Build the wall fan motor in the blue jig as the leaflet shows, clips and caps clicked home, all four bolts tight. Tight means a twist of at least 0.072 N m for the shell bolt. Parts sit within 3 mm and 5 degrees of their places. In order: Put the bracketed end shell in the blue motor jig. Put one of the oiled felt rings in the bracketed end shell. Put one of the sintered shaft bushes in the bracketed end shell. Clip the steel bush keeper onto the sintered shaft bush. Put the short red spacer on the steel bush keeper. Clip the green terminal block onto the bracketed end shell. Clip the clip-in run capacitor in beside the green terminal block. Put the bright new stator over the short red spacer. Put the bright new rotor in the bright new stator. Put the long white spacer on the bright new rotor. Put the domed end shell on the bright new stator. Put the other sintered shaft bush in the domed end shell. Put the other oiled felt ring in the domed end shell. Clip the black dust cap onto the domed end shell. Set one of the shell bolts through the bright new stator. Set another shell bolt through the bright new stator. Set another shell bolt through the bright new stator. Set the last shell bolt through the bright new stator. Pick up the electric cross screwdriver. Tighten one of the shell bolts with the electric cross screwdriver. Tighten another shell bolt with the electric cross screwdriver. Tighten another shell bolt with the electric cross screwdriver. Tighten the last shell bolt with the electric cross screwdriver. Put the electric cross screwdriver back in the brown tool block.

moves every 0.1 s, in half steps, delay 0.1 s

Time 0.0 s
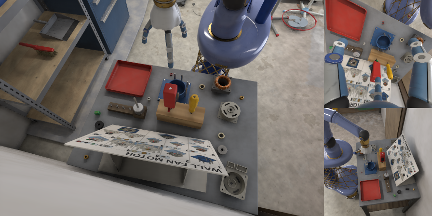C564 R498604361500600500593500464142t500418647i571541647m429541647e556521414

hold
R500494500
R500482500e500482500
R500466500e500464500
R500454500e500454500
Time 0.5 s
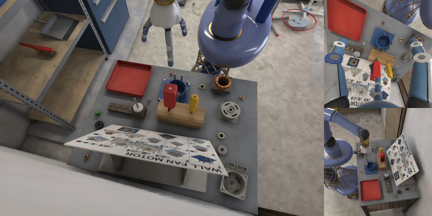C564 R498600361500600500593500463142t500418647i571541647m429541647e556518415

R500446500e502456501
R500450500e502458501
R500456500e500458500
R500458500e500458500
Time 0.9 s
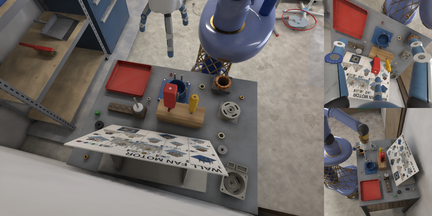C564 R498589361500600500593500464142t500418647i571541647m429541647e556508415

R500458500e500458500
R500462500e498458499
R500472500e497458498
R500486500
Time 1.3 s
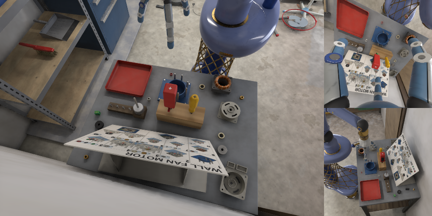C564 R498582361500600500593500464142t500418647i571541647m429541647e556502415

hold
hold
hold
hold
B501499501
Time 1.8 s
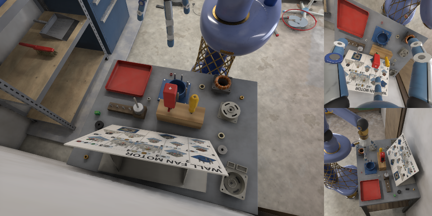C564 R498581361500600500593500463142t500418647i571541647m429541647e556499415

B506493507
B516482517
B526470528
B532464534
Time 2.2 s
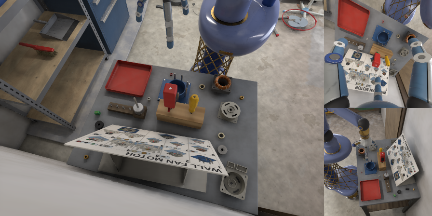C564 R495581356500600500594500467142t500418647i571541647m429541647e548499411

B532464535
B527469530
B518478520
hold
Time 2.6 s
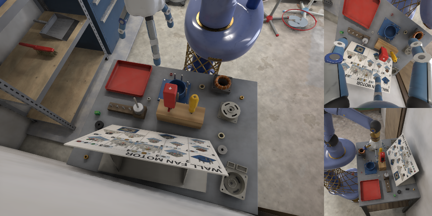C564 R485581342501600501597500475142t500418647i571541647m429541647e535499403

hold
hold
hold
R503504492500504500500t500501500i499500500m501500500
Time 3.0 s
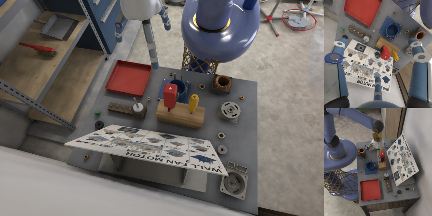C564 R485581341500600500597500476142t500418647i571541647m429541647e535499402

R515508484500508500500t500505500i496498500m504498500
R524512475500514500500
R528518468500520500500t500502500i499500500m501500500
R536522459500526500500t500507502i490494503m510494503
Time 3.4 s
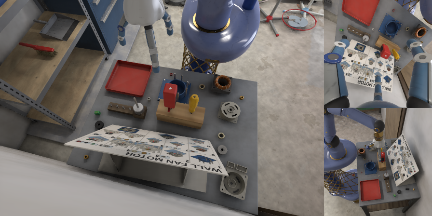C564 R487583338500600501596500470139t500422647i567539647m433539647e535499401

R544526452500534500500t500501500i499499500m501499500
R545526450498538499500t500505501i493496502m507496502
R540524454498538499500t500512502i484491502m516491502
R538522458500538500500t500501500i499499500m501499500
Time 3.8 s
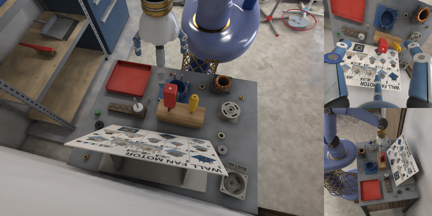C564 R497589328501600501584500446127t500428648i561535649m439535649e534501395

R536522459500538500500t500494498i508504497m492504497
R535520461498538499500
R534520463498538499500
R533520464500538500500
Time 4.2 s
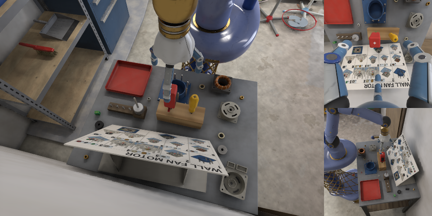C564 R503593320501600501569500427131t500426647i563536648m437536648e534502390

R530520465500538500500
R530518465497538501500
R529518467497536501500
R531516468500538500500
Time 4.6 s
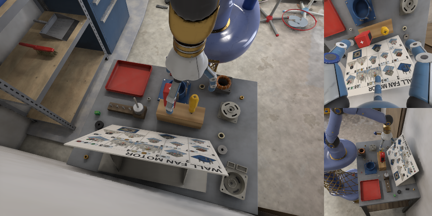C564 R510597313500600501546500411135t500424647i566537647m434537647e535504384

R529518467500538500500
R529518467498538499500
R528516468498538499500
R528516468498538499500
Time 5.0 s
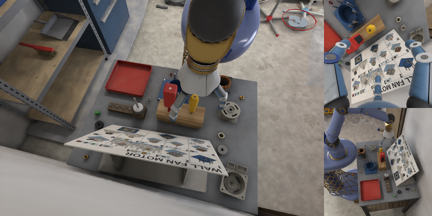C564 R516601306500600501519501402135t500424647i566537647m434538647e536507378

R528518468500538500500
R530518469500538500500
R531516468498536499500
R528516468498536499500
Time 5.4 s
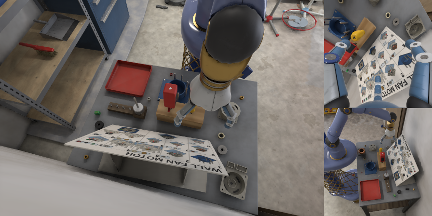C564 R522604299500600501491501400135t500424647i566537647m434538647e538510372

R528516468500538500500
R531518468500538500500
R529518467497538501500
R529518467497538501500
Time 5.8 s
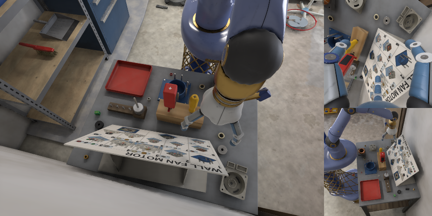C564 R528608292501600501464501407135t500424647i566537647m434538647e541514366

R531518468500538500500
R532518466500538500500
R530518465498536499500
R530520465498538499500
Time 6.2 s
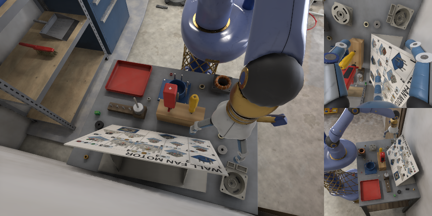C564 R535612285500600501440501420135t500424647i566537647m434538647e545519360

R533522464500538500500
R533524464500538500500
R534528463497538501500
R534532463497536501500
